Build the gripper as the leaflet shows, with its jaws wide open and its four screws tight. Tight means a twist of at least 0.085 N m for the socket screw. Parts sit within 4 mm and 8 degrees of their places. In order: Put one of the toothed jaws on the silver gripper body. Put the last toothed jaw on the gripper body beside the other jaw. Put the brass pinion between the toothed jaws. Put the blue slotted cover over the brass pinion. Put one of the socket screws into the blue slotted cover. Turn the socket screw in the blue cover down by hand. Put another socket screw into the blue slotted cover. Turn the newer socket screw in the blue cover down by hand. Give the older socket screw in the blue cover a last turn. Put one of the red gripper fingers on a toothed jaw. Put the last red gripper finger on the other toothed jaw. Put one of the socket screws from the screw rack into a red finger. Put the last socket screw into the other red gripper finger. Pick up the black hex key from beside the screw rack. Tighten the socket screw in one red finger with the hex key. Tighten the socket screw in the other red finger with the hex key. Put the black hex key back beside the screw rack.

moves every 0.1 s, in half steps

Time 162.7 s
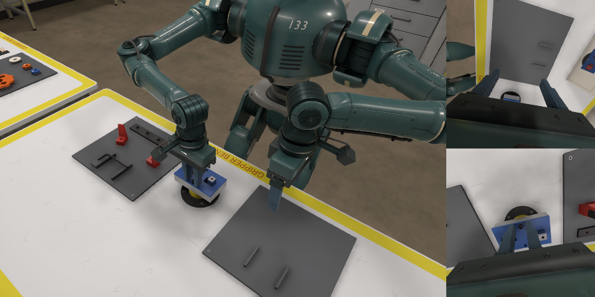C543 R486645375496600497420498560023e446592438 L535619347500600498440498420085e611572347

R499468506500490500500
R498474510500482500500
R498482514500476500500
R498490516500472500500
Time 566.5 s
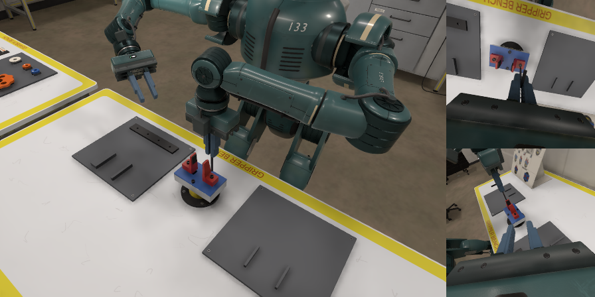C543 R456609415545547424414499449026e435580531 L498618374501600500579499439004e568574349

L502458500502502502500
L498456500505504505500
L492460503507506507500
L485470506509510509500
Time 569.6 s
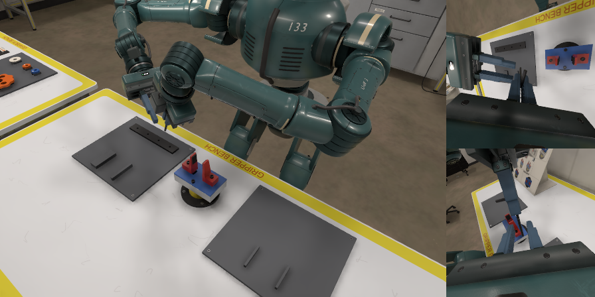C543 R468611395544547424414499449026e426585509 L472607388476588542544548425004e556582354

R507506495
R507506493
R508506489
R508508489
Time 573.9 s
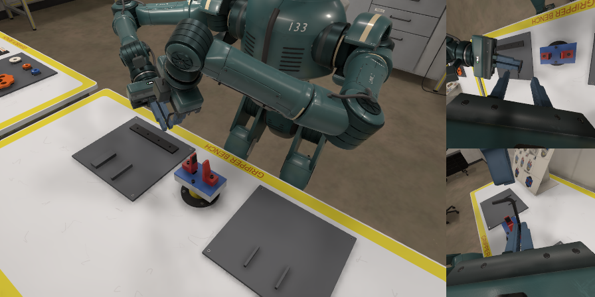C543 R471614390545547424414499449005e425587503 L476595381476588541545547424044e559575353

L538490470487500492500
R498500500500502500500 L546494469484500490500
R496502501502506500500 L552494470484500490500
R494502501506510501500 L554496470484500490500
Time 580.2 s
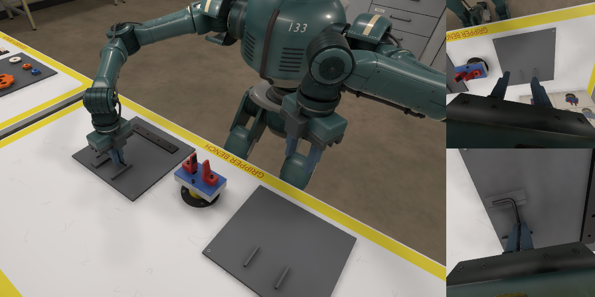C543 R429658402497600503559499581005e427597477 L541602351501600499551499414044e614569348

R500508498
R502506498
R502504500
R500504500
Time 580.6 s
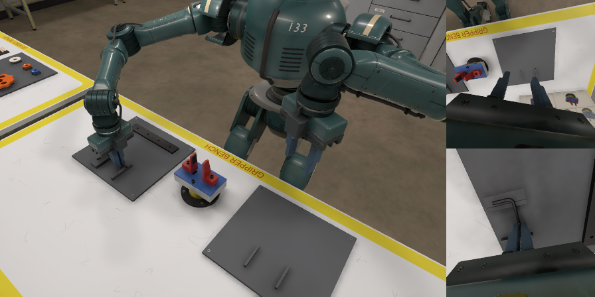C543 R429659402497600503559499581005e427597477 L541602351501600499551499414044e614569348

R500504500
R500504500
hold
R500500500
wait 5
R500500500500500500540
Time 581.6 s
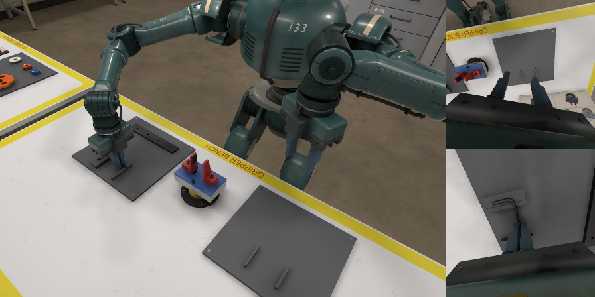C543 R429660402497600503559499581005e427597477 L541602351501600499551499414044e614569348

R500500500500500500540
R500500500500500500540
R500500500500500500535
hold
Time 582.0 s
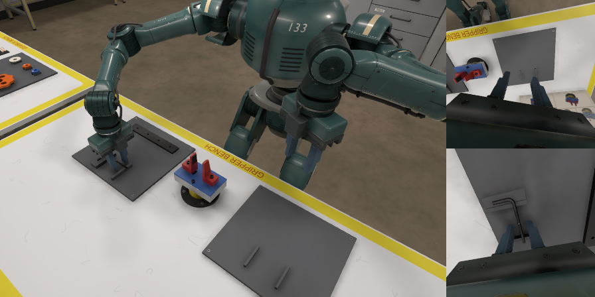C543 R429660402497600503559499581029e427597477 L541602351501600499551499414044e614569348

hold
hold
hold
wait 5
R500496500
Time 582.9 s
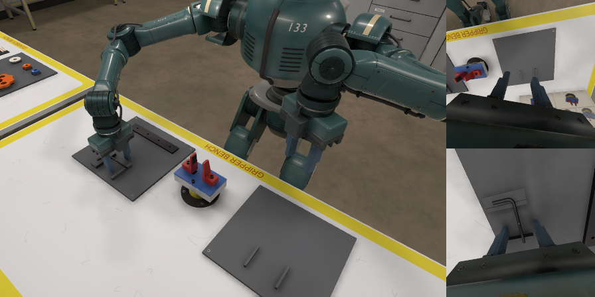C543 R429660402497600503559499581050e427597477 L541602351501600499551499414044e614569348

R500490500
R500480500
R500468500
R501456504
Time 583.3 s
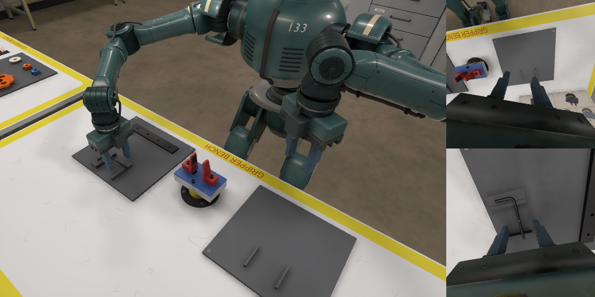C543 R429657402497600503559499581050e427596477 L541602351501600499551499414044e614569348

R503450508
R504450512
R506452515
R507450521
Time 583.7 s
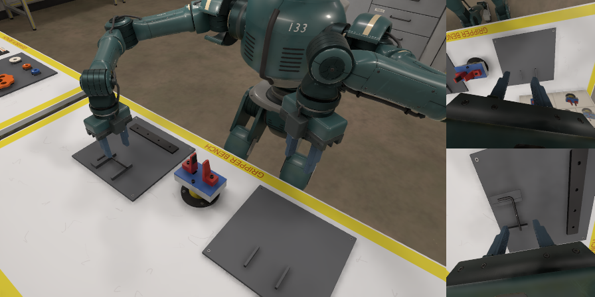C543 R430645405497600503559499581050e426592480 L541602351501600499551499414044e614569348

R507450523
R509450523
R507450521
R507450521
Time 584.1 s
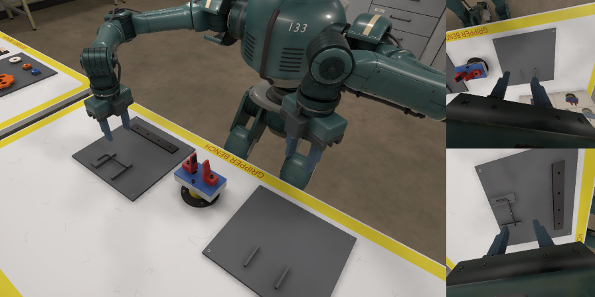C543 R432635409497600503559500581050e425588484 L541602351501600499551499414044e614569348

R507450521
R511452521
R511452521
R509456519
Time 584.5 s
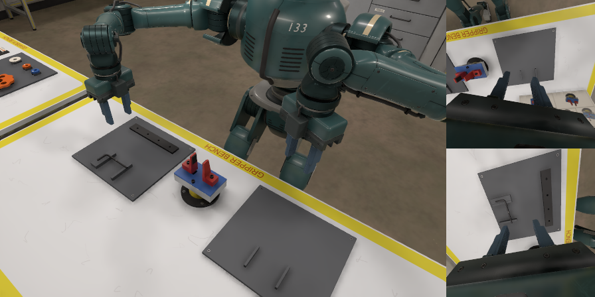C543 R434623414497600503559500581050e424584487 L541602351501600499551499414044e614569348

R509460517
R506470511
R503480508
R501490504
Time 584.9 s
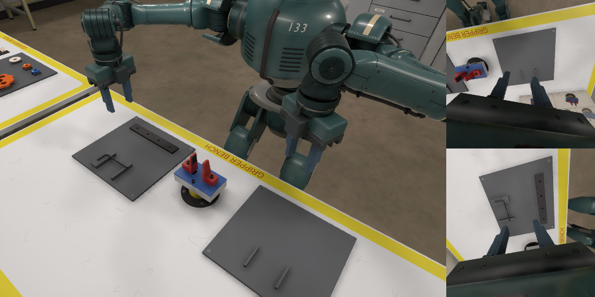C543 R435616417497600503559499581050e424582488 L541602351501600499551499414044e614569348

hold
hold
hold
hold
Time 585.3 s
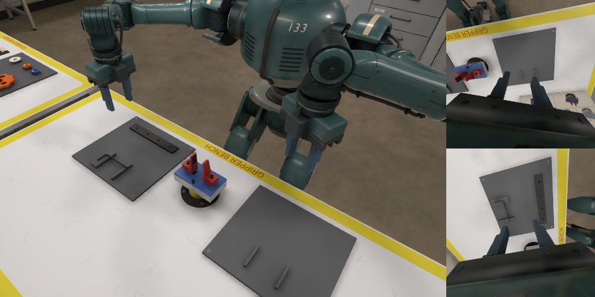C543 R435616417497600503559499581050e424581489 L541602351501600499551499414044e614569348

hold
hold
hold
hold
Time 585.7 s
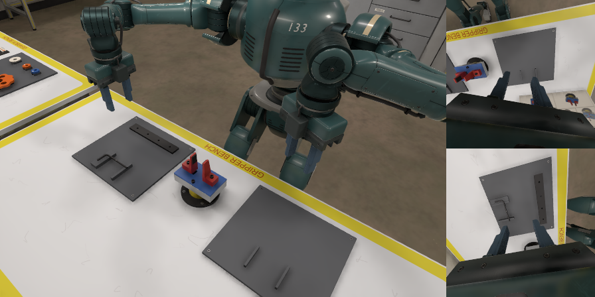C543 R435616417497600503559499581050e424582488 L541602351501600499551499414044e614569348

done
